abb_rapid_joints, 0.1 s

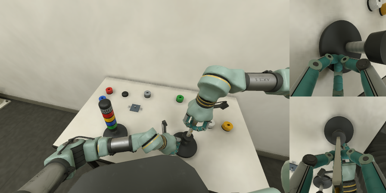R joints 92 61 -94 138 -126 106 74, 345 -260 939, 2 0 -100, -85 52 -2, 1, tips 0 -9 146, 11 6 145, -4 2 145. L joints 47 4 -87 104 -165 71 0, 335 -219 774, 13 -64 -76, 15 -74 65, 0, tips 0 6 146, 5 -2 146, -5 -2 146. Torso joints 356. Base. Head -10 45. Camera 105 -15 1393, 69 -12 -71, -18 -98 0
T_ROB_R: MoveAbsJ [92.4,61.3,-93.8,137.9,-125.6,106.4,74.2], vmax, fine, tool0;
T_ROB_R: g_MoveTo 1.3;
T_ROB_R: Set_thumb [0.0,-9.2,145.8];
T_ROB_R: Set_index [10.8,6.2,145.4];
T_ROB_R: Set_middle [-3.6,2.4,144.9];
T_ROB_L: MoveAbsJ [47.0,3.8,-87.3,104.3,-164.6,70.8,0.0], vmax, fine, tool0;
T_ROB_L: g_MoveTo 0.0;
T_ROB_L: Set_thumb [0.0,6.4,146.0];
T_ROB_L: Set_index [4.6,-1.7,146.3];
T_ROB_L: Set_middle [-5.1,-1.8,146.1];
Set_torso [356.1];
Set_base [0.0,0.0,0.0];
Set_head [-10.1,45.1];

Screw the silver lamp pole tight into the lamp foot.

T_ROB_R: MoveAbsJ [91.6,61.4,-92.5,137.6,-125.5,107.4,80.8], vmax, fine, tool0;
T_ROB_R: g_MoveTo 38.2;
T_ROB_R: Set_thumb [2.0,21.7,122.7];
T_ROB_R: Set_index [-25.1,-16.9,108.5];
T_ROB_R: Set_middle [23.4,-16.6,117.9];
T_ROB_L: MoveAbsJ [46.7,3.6,-87.6,103.6,-164.6,70.8,-0.1], vmax, fine, tool0;
T_ROB_L: g_MoveTo 50.1;
T_ROB_L: Set_thumb [0.0,-24.5,122.3];
T_ROB_L: Set_index [-32.9,19.0,106.4];
T_ROB_L: Set_middle [32.3,18.8,106.7];
Set_base [0.2,0.0,0.0];
Set_head [-10.0,45.1];
